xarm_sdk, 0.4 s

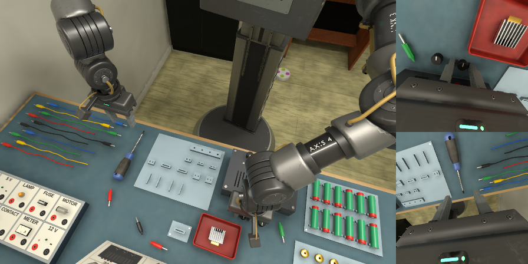R 556 -202 152, 0 0 -100, 20 -98 0, 52. L 588 237 14, 0 0 -100, 20 -98 0, 34. Base. Camera 777 200 719, -45 -28 -85, -50 86 -2
right.set_servo_cartesian([555.6, -201.8, 152.5, 180.0, -0.1, 11.2])
right.set_gripper_position(405)
left.set_servo_cartesian([587.8, 236.7, 14.2, 179.8, -0.1, 11.8])
left.set_gripper_position(262)
base.move(0.0, 0.0, 0.0)

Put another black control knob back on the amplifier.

left.set_servo_cartesian([588.6, 235.9, 14.0, 179.8, -0.1, 11.8])
left.set_gripper_position(0)
